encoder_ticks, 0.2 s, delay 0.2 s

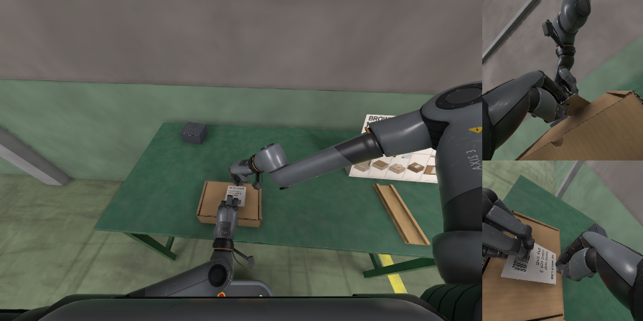R joints 93 52 -120 117 32 -17 66, 487 7 120, 0 0 -100, 50 87 0, 0, tips 16 43 123, 24 51 125, 6 48 123, -14 43 56. L joints -4 37 -67 126 92 67 -87, 403 28 115, 87 -5 -50, -50 3 -87, 0, tips 17 -41 122, 24 -54 123, 6 -54 123, -14 -43 56. Torso joints 765. Base. Head 0 49. Camera 128 0 667, 66 0 -75, 0 -100 0
3107,2643,677,3374,2413,1856,2795,0,16,43,123,24,51,125,6,48,123,-14,43,56,2001,2471,1281,3487,3094,2813,1054,0,17,-41,122,24,-54,123,6,-54,123,-14,-43,56,765,0,0,2048,2047,2604

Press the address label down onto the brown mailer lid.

3072,2618,698,3351,2395,1842,2802,0,20,66,112,23,38,119,6,40,118,-13,42,57,1997,2467,1272,3468,3077,2818,1072,0,19,-51,119,23,-47,121,6,-50,121,-13,-43,56,765,0,0,2048,2045,2605
